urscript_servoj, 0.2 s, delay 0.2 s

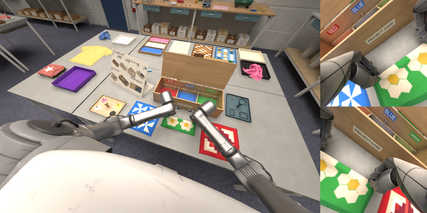R joints 25 19 -47 96 18 -88 52, 554 -87 26, -34 -1 -94, 94 2 -34, 0, tips 19 51 131, 27 59 136, 6 57 134, -11 61 131. L joints 24 22 -46 99 18 -88 55, 548 114 26, -34 -1 -94, -94 -2 34, 0, tips 18 -44 133, 26 -59 136, 5 -59 134, -11 -61 132. Torso joints 855. Base. Head 20 54. Camera 124 25 743, 54 20 -82, 34 -94 0
servoj([0.4440, 0.3232, -0.8139, 1.6836, 0.3104, -1.5374, 0.9115]) # right
rq_move(255) # right
set_thumb([0.019, 0.051, 0.131]) # right
set_index([0.027, 0.059, 0.136]) # right
set_middle([0.006, 0.057, 0.134]) # right
set_ring([-0.011, 0.061, 0.131]) # right
servoj([0.4166, 0.3810, -0.8061, 1.7322, 0.3214, -1.5375, 0.9547]) # left
rq_move(255) # left
set_thumb([0.018, -0.044, 0.133]) # left
set_index([0.026, -0.059, 0.136]) # left
set_middle([0.005, -0.059, 0.134]) # left
set_ring([-0.011, -0.061, 0.132]) # left
set_torso([0.855])
set_base([0.000, 0.000, 0.0000])
set_head([0.3508, 0.9507])

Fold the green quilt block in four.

servoj([0.4487, 0.3223, -0.8119, 1.6763, 0.3133, -1.5347, 0.9089]) # right
rq_move(188) # right
set_thumb([0.015, 0.029, 0.134]) # right
set_index([0.025, 0.072, 0.135]) # right
set_middle([0.006, 0.072, 0.135]) # right
set_ring([-0.011, 0.072, 0.132]) # right
servoj([0.4214, 0.3807, -0.8038, 1.7246, 0.3248, -1.5342, 0.9514]) # left
rq_move(189) # left
set_thumb([0.015, -0.029, 0.134]) # left
set_index([0.025, -0.072, 0.135]) # left
set_middle([0.006, -0.072, 0.135]) # left
set_ring([-0.011, -0.072, 0.131]) # left
set_base([0.000, 0.000, 0.0005])
